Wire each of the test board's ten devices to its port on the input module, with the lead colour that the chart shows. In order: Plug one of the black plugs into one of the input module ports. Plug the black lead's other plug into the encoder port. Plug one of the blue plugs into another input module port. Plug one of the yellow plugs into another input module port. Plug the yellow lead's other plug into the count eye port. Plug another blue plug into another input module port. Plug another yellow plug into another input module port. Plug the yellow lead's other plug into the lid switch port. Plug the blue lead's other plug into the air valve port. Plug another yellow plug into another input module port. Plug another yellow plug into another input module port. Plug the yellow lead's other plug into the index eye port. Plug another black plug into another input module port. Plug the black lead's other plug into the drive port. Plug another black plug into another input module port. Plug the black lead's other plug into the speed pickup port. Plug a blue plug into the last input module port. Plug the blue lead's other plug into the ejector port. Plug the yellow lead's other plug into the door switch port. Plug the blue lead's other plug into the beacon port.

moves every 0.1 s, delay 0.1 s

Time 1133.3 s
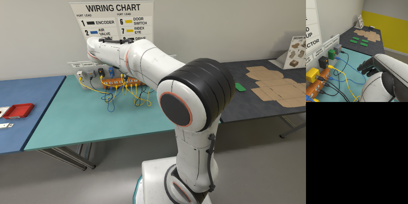C549 R481604390495592539600501510136t521485675i530649677m505649678r482650673l460647646e518531280 E492549

R547496483
R547497484
R546497484
R546498486
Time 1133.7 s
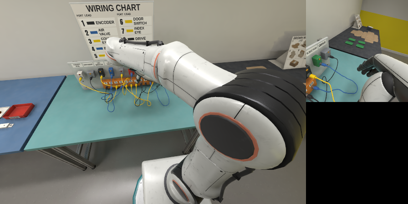C549 R500603383495592538599502510136t521485675i530649677m505649678r482650673l460647646e530528267 E492549

R546498488
R545498489
R544498489
R546498490
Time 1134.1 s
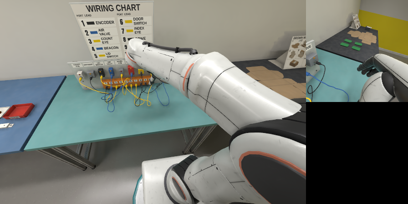C549 R520602378494592538599502510136t521485675i530649677m505649678r482650673l460647646e537529255 E492549

R548499492
R549500494
R549501495
R549502498
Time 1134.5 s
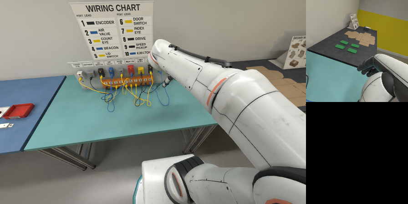C549 R538603375494592538599502510136t521485675i530649677m505649678r482650673l460647646e538530246 E492549

R550504501
R548503503
R547502502
R545503502
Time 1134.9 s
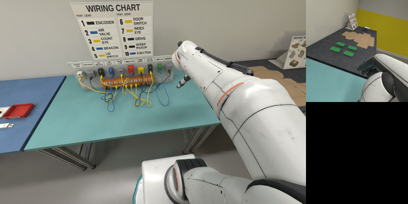C548 R562606375494593537599503510136t521485675i530649677m505649678r482650673l460647646e536533241 E492549

R544504503
R537503503
R527502501
R514501500
